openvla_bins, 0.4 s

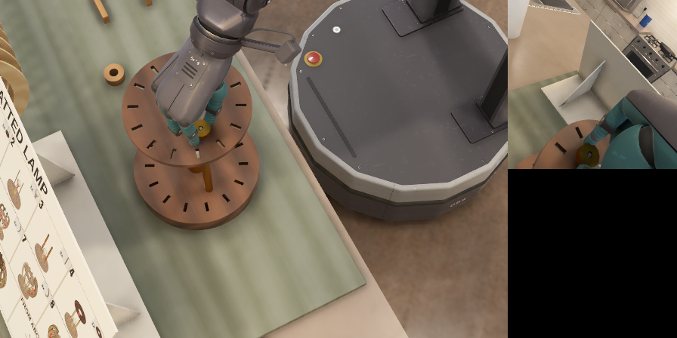R -69 -54 1112, 5 41 91, -69 67 -27, 4, tips 12 31 122, 18 65 123, 6 35 81, -8 30 74, -17 32 65. Base. Camera 2163, -1 -41 -91

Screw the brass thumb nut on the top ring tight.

128 128 128 128 128 128 30 127 113 131 125 143 131 128 128 128 128 128 128 128 128 128 128 128 128
